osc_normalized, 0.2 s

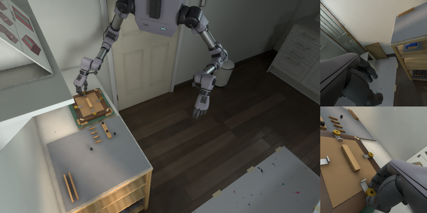R 375 -444 62, 3 0 -100, 99 -17 3, 18, tips 15 30 124, 22 63 125, 5 62 125, -12 42 56, -28 39 52. L 401 401 202, 1 -1 -100, -100 1 -1, 34, tips 15 -23 124, 23 -71 125, 5 -71 125, -11 -40 66, -27 -38 60. Base. Camera 1276 364 1142, -66 -15 -73, -30 95 8

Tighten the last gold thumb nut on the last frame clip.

[0.003, 0.002, 0.000, 0.002, -0.001, -0.595, 0.95, 0.000, 0.000, 0.000, 0.000, 0.000, 0.000, 0.000, 0.000, 0.000, 0.000, 0.000, 0.000, 0.000, 0.000, 0.000, 0.000, 0.000, 0.000, 0.000, 0.000, 0.000, 0.29, 0.000, 0.000, 0.000, 0.000, 0.000, 0.000, 0.000, 0.000, 0.000, 0.000, 0.000, 0.000, 0.000, 0.000, 0.000, 0.000, 0.000, 0.000]
